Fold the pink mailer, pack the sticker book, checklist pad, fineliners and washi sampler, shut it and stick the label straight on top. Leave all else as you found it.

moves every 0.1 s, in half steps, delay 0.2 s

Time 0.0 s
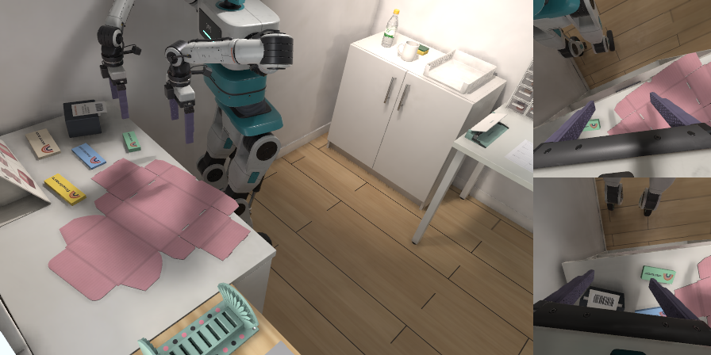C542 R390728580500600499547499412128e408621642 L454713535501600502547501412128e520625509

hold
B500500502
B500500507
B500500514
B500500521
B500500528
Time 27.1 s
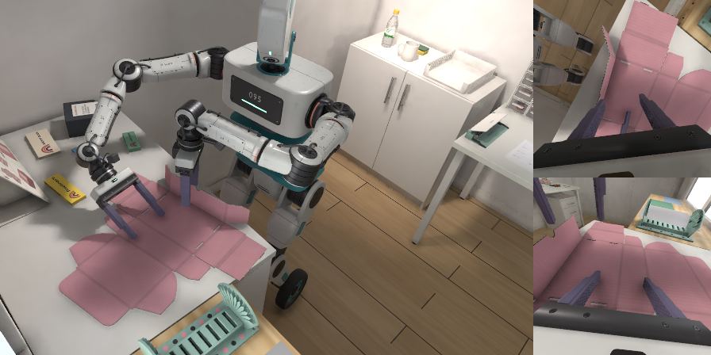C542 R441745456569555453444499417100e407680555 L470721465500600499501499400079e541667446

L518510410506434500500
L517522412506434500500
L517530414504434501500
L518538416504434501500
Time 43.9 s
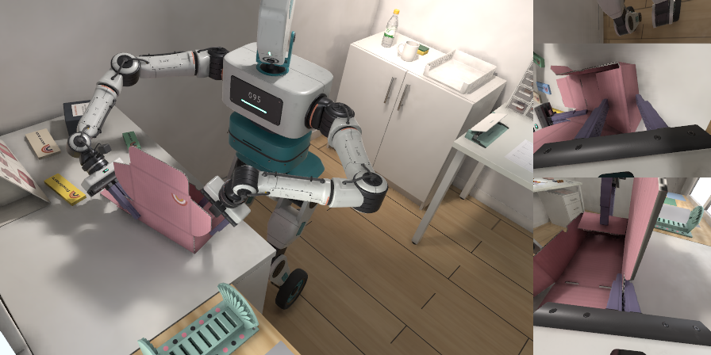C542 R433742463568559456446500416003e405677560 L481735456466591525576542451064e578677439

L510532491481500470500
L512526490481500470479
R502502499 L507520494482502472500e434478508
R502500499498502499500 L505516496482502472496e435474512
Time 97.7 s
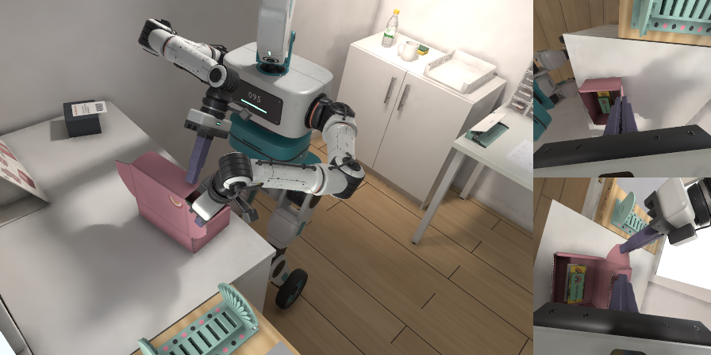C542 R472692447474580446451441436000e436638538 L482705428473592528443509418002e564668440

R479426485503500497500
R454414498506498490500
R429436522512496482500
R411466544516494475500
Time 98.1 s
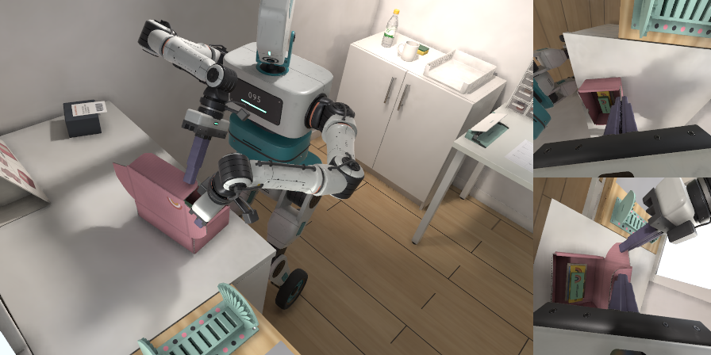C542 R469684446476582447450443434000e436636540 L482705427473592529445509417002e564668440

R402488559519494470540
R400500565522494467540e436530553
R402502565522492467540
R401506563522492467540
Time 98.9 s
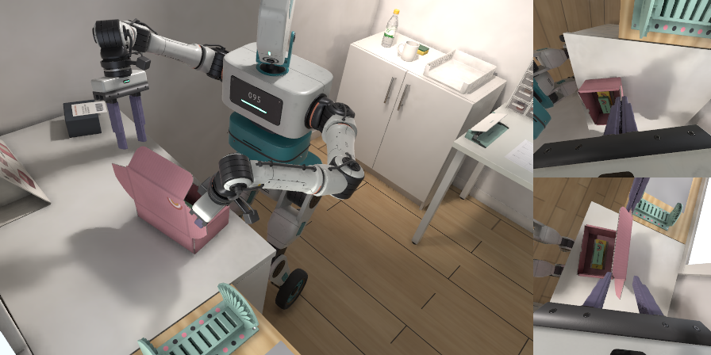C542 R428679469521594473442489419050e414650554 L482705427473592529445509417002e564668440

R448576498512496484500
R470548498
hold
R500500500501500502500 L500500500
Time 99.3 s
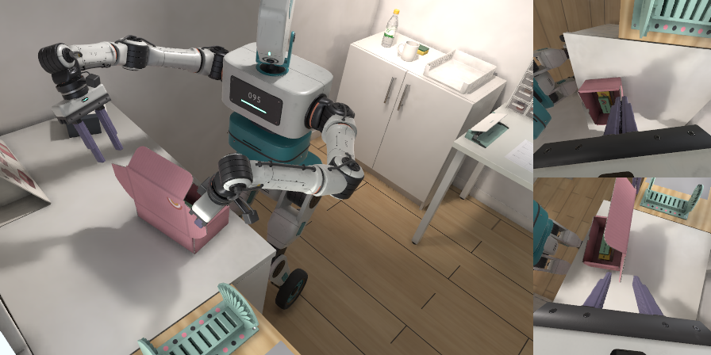C542 R415695471538591484445508417050e416658546 L482705427473592529445510417002e564668440

R500500500
hold
hold
hold
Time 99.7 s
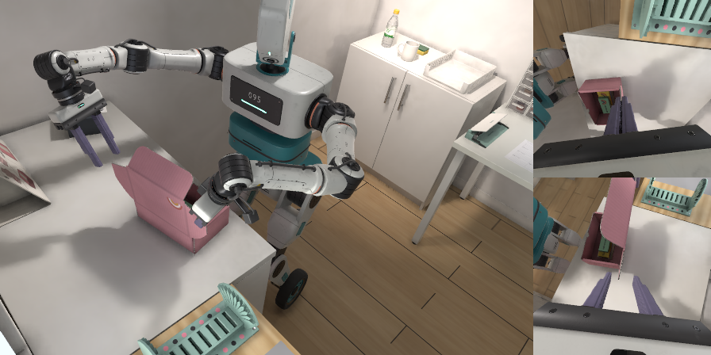C542 R414696471538591484446508416050e417658546 L482705427473592529445510417002e563668440

R511516503500504500495
R522532506500508500500 L498500499500504500500
R524542504500506500500
R520540497500502500505 L498500499500504500500
R513528496
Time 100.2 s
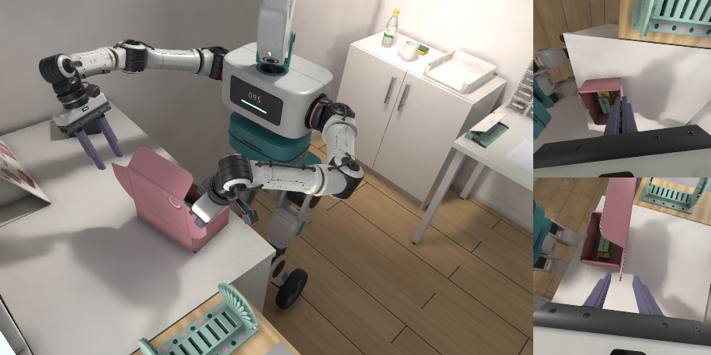C542 R417700471537592483443508418045e412661552 L481705427473592529443510418002e562668440

L502500499
hold
R500498500500500500460
R500500500500500500460
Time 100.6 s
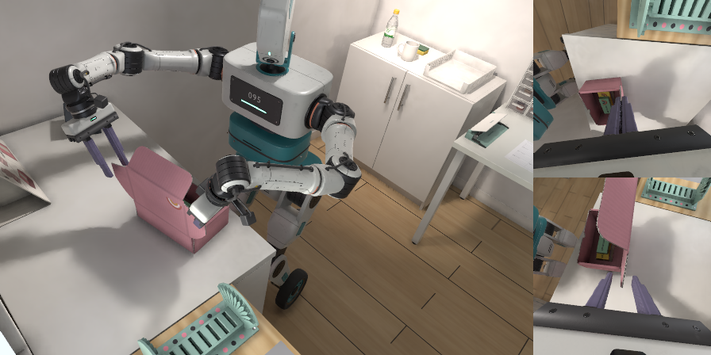C542 R420705471536592483442508419045e411663552 L481705427473592530442510419002e562668440

R500500500500500500460
R500500500500500500460
hold
hold
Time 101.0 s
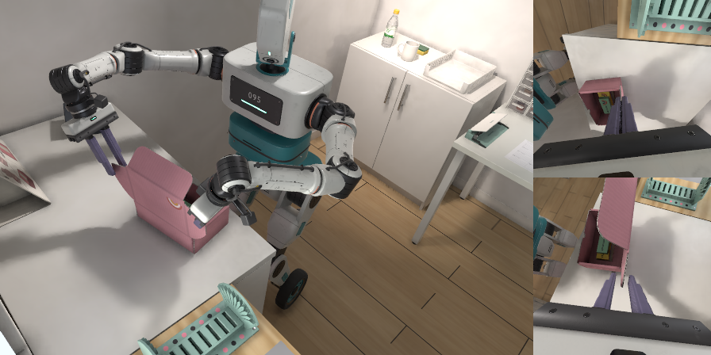C542 R420705471537592483442508419007e411663552 L481705427473592530442510419002e562668440

hold
hold
hold
hold
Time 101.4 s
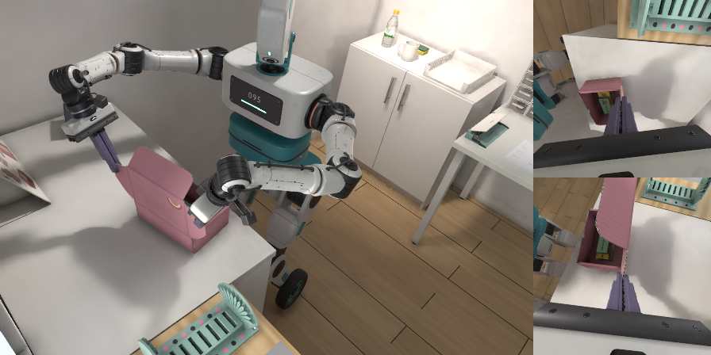C542 R420705471537591483442508419002e411663552 L481705427473592530442510419002e562668440

R507498509501526502500 L505498509498474499500
R515496517501556504500 L510498520496446495500
R524496520502572506500 L510496528496428495500e568488500
R528496519504578505500e483474565 L507496531496420493500
R533496514505582503500e495464543 L501498535498418492500
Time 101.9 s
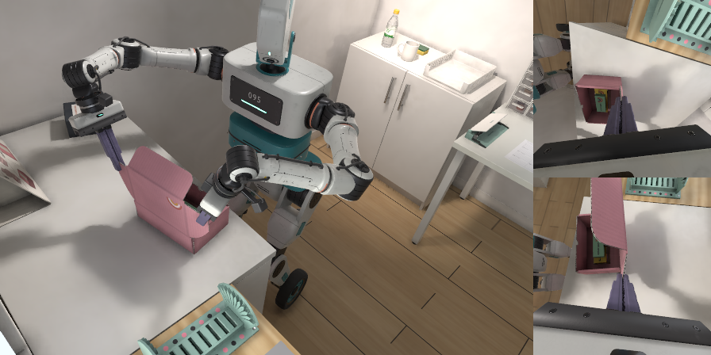C542 R422705473526593473418506443002e406662564 L483704431467593517473508404002e573667440

R534496511505582505500 L498498536498418492500
R534498503504582505500 L493500535498418494500
R535500499502582506500 L488500532497420497500
R533502493496578507500 L483504530492422502500
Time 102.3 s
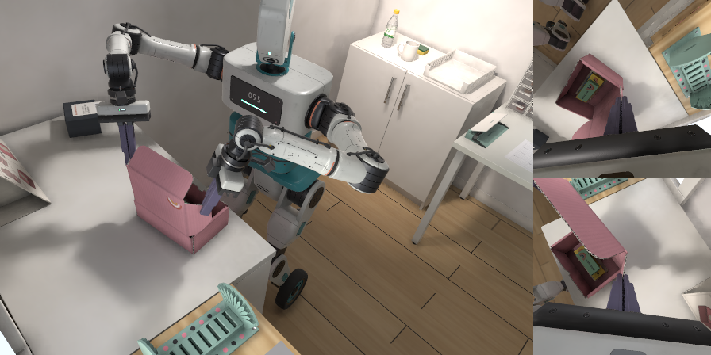C542 R429704475502594465400503502002e406654570 L483704439468594492535504406002e576661441

R528506490488574510500 L482508524488426508500
R521512488475562513500 L480514518478438519500
R513520488464548520500 L484522509471454529500
R503530489456528527500e510488491 L487532497460474534500e489502499
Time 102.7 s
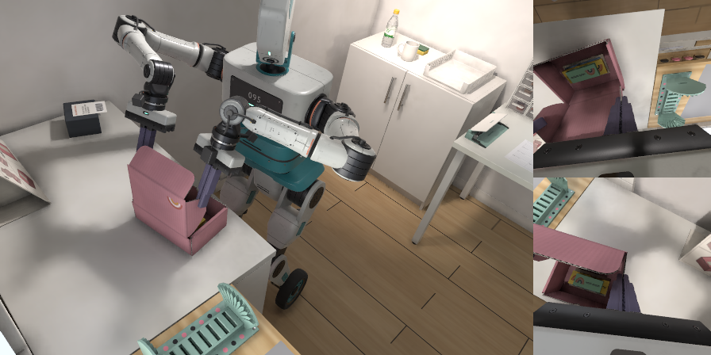C542 R435706473474589462416499554002e412646564 L478705445473590465579499438002e566655443

R492538488451510532500e503502489 L490540488452490536500e493516496
R487544485448502535500e512504470 L489548484448498537500e481536491
R484548482448502535500e528506438 L488552479450498537500e461544494
R484546480455502531500e530528423 L485548477455500533500e448546498
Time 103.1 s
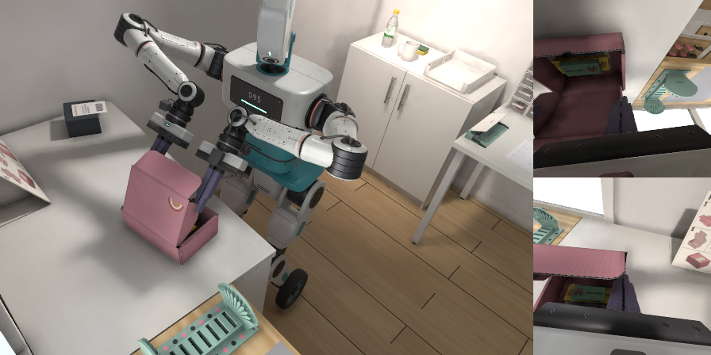C542 R434713470451561437422502563002e414645560 L475714443457562434585503447002e562659442

R483542478462502527500e524554423 L485544477462500527500e448554500
R486538479467502522500e549534416 L486538479467498524500e451558503
R492522488479500512500e550502440 L492524488481498514500e469538502
L498508494495500504500e494508500
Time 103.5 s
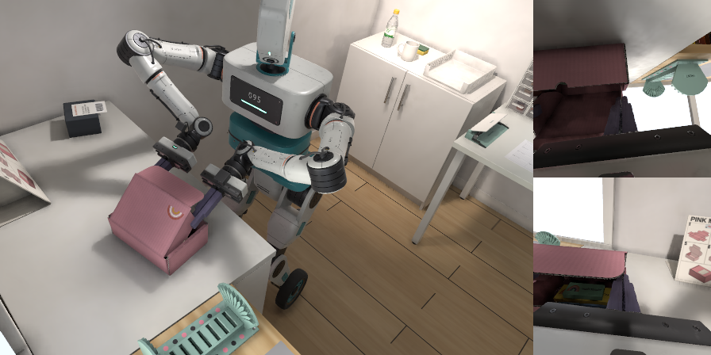C542 R431723466441526423422505562002e422653542 L472724439446527420584505445002e551670442

R499498498
R499498498500500500500
hold
hold
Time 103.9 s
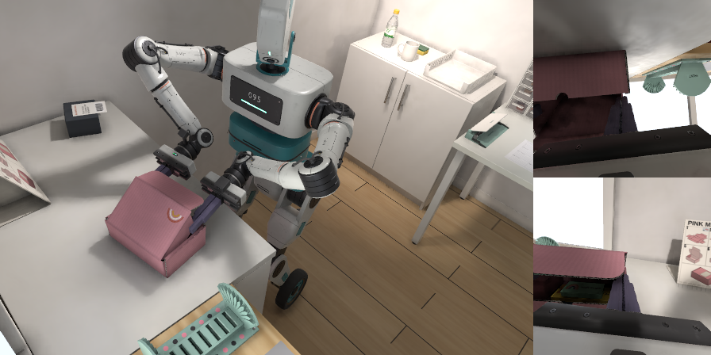C542 R431723465441524423421505562002e425652539 L472724438446524420583505445002e550671442

hold
hold
R500500500500500500516
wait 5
R509496516
R524490541
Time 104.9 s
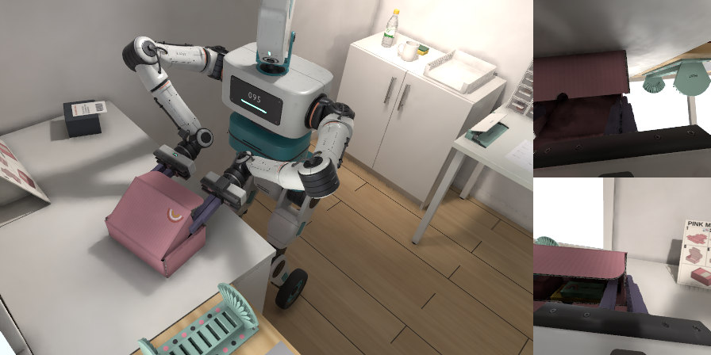C542 R431723465441523423421505562018e425652539 L472724438446524420583505445002e550671442

R513488554501510498500
R476490555508530492500e496494509
R457486539521522494500e486466539
R464474514535488505500e476428586
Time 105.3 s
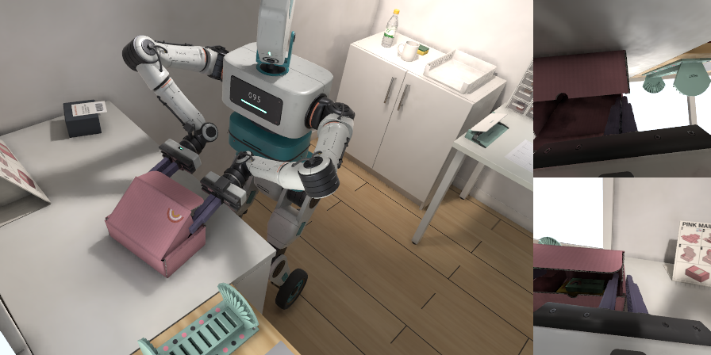C542 R433721474437526426425506566018e424651541 L472724438446524420583505445002e550671442

R475466501544462508540e463426627
R480464495548454509540e450454649
R481462493548452509540e452484646
R483462492546450510540e477486625
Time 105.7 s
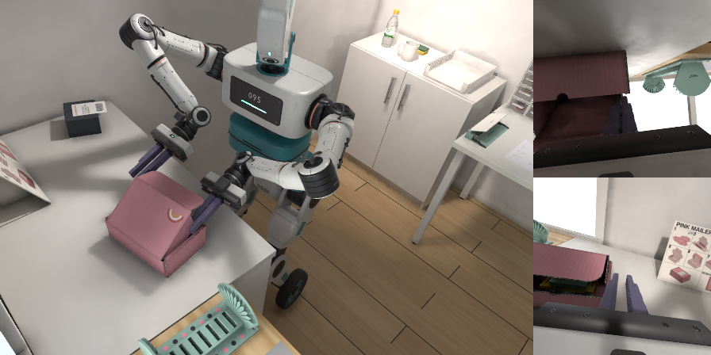C542 R425716477443543429419486557018e416638565 L472724438446524420583505445002e550671442

R486464494544452508535e508466589
R490468493540458508500e527456553
R490468493538462508500e530460525
R493468490536462509500e512484505
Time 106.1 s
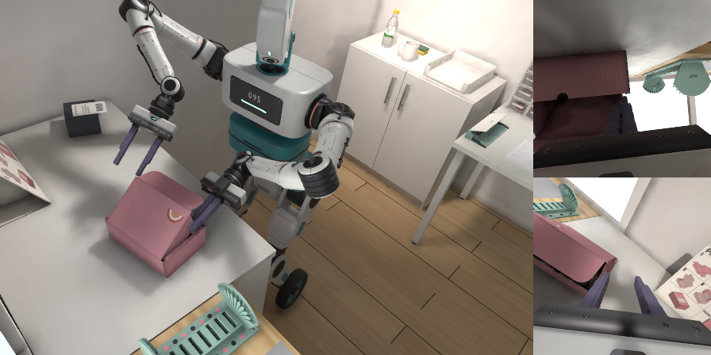C542 R422708476464563431407467517060e416632585 L471724438446524420583505445002e550671442

R499470488536462509500e490512488
R507476488540462508500e486522466
R520480484544456508500e500512440
R531484479546452510500
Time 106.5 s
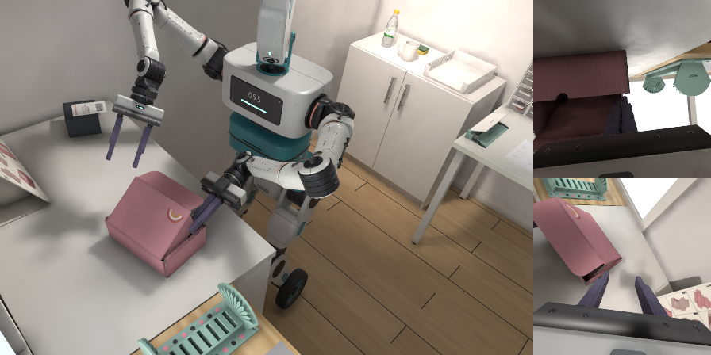C542 R421701474478579443410461482060e416632583 L472724438446524420583505445002e550671442

R538492479546452510500
R540500480546452510500
R540506480544452510500
R553508475538460508500
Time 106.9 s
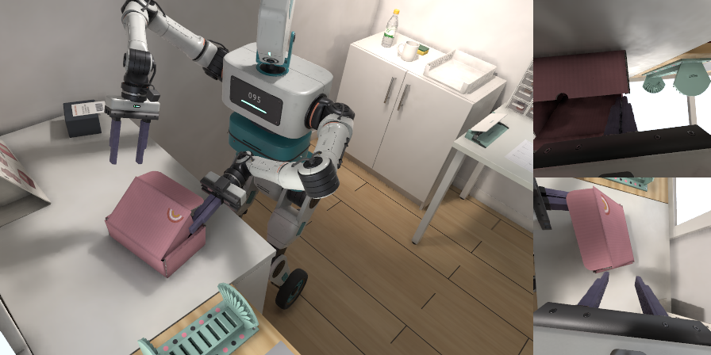C542 R428698470488594467426470440060e421632563 L472724438446524420583504445002e550671442

R580512459520478505500
R596518448 L500502500502500499516
R591524445e558504440
R568524454 L507498509
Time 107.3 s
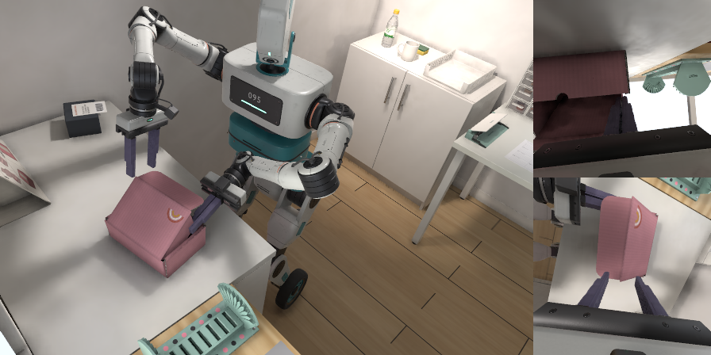C542 R442700463489598486444482419060e433635544 L472724438446524420583505445002e550671442

R533514476 L526492532
R507504494 L545486535502492499500
L557488503507474496500e496504501
L553494473520470490482
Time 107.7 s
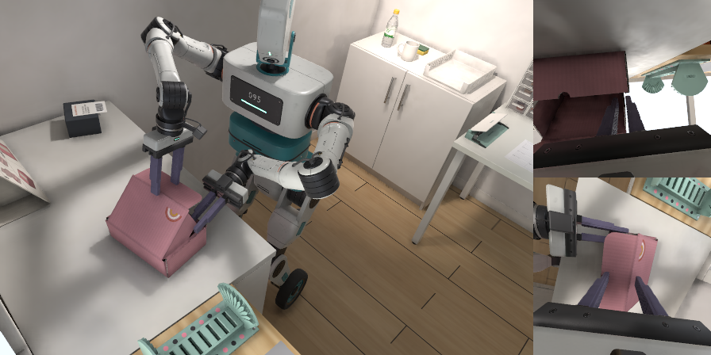C542 R454704456489598486443482419060e440636537 L475723442446525420584505446018e550672442

L522496467535488484500
L495496474547508481500
L482496480552516479500
R500500500 L478498481553520481500e584466501
